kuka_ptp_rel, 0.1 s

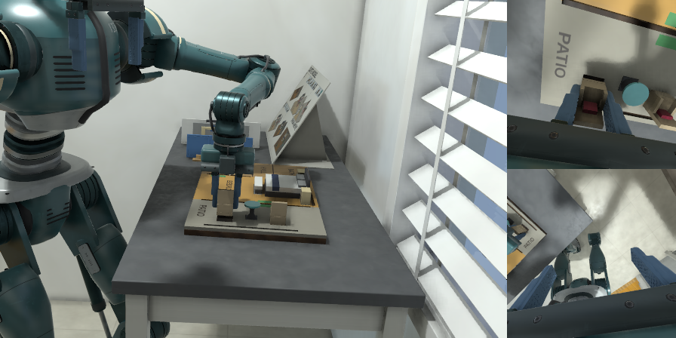R joints 110 41 -65 116 -57 115 -95, 316 -156 379, 0 0 -100, 0 -100 0, 110. L joints 75 45 -91 121 -105 85 16, 362 146 60, 0 0 -100, 88 48 0, 33. Torso joints 384. Base. Camera 915 -789 487, -44 84 -31, 87 48 7

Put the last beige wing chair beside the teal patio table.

L: GRIP(23.4)
